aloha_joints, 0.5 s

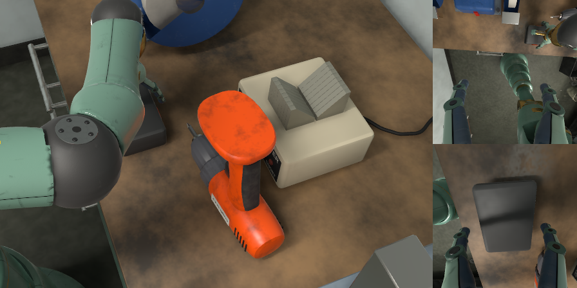R joints 79 12 -98 82 78 -78 72, 398 25 53, 1 0 -100, 100 0 1, 83, tips 0 -50 96, 0 49 97. L joints 118 55 -86 115 -65 106 -26, 318 172 330, 0 0 -100, 0 -100 0, 83, tips 0 50 96, 0 -49 97. Torso joints 480. Camera 299 -494 713, 24 51 -82, 93 -38 4
[2.064, 0.960, -1.506, 2.012, -1.137, 1.844, -0.450, 1.00, 0.000, 0.050, 0.096, 0.000, -0.049, 0.097, 1.385, 0.216, -1.704, 1.438, 1.366, -1.362, 1.263, 1.00, 0.000, -0.050, 0.096, 0.000, 0.049, 0.097, 0.480]

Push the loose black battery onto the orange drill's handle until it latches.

[2.064, 0.960, -1.506, 2.013, -1.137, 1.844, -0.450, 1.00, 0.000, 0.050, 0.096, 0.000, -0.049, 0.097, 1.350, 0.205, -1.718, 1.400, 1.339, -1.331, 1.245, 0.93, 0.000, -0.044, 0.096, 0.000, 0.044, 0.097, 0.480]
